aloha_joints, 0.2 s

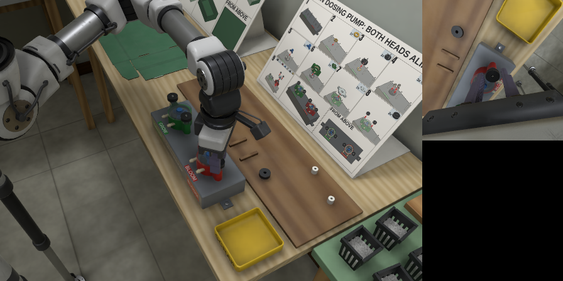R joints -33 100 82 121 77 91 -45, 593 -199 110, 0 0 -100, -71 -71 0, 34. Torso joints 629. Base. Camera 350 -630 706, 32 60 -73, 89 -46 0
[-0.569, 1.750, 1.436, 2.120, 1.347, 1.590, -0.782, 0.31, 0.629, 0.000, 0.000, 0.000]

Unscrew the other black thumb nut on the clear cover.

[-0.563, 1.715, 1.416, 2.122, 1.366, 1.625, -0.321, 0.31, 0.629, 0.000, 0.000, 0.000]
